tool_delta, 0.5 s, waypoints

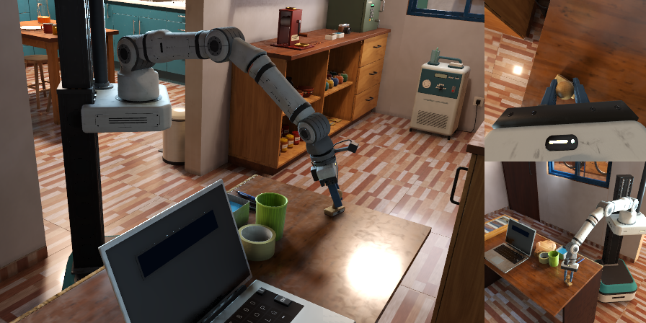R 304 620 1258, 39 92 -8, -19 0 -98, 30. Camera 665, 2 38 92, 100 -5 0

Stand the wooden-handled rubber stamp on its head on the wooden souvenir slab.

R515510441500500500471
